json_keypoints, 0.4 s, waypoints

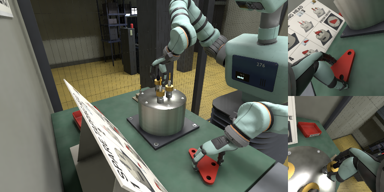R 517 -149 187, -1 1 -100, 32 -95 -1, 29, tips 13 18 104, 18 60 106, 4 60 105. L 526 161 16, -1 -3 -100, -94 34 0, 64, tips 13 -3 105, 18 -79 105, 4 -79 105. Base. Camera 848 387 429, -39 -81 -44, -89 45 -3
{"right": {"points": [517.8, -150.7, 307.1, 509.0, -126.2, 187.4, 524.6, -172.7, 186.8], "thumb": [13.0, 18.3, 104.1], "index": [18.2, 60.2, 105.9], "middle": [3.8, 59.8, 105.2]}, "left": {"points": [527.5, 164.4, 136.1, 487.3, 175.2, 16.1, 565.7, 146.5, 16.2], "thumb": [13.4, -2.7, 104.9], "index": [17.8, -78.7, 105.5], "middle": [3.5, -79.0, 105.5]}, "base": [0.0, 0.0, 0.000]}

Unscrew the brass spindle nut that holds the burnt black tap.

{"right": {"points": [517.7, -151.1, 309.2, 511.9, -129.1, 189.3, 523.5, -171.5, 189.0], "thumb": [13.0, 20.6, 104.2], "index": [17.2, 55.5, 104.8], "middle": [3.8, 57.5, 104.6]}, "left": {"points": [527.4, 164.3, 136.7, 494.4, 172.5, 16.7, 558.7, 149.0, 16.9], "thumb": [15.7, -36.7, 99.9], "index": [17.5, -56.4, 105.4], "middle": [3.8, -68.0, 105.4]}}
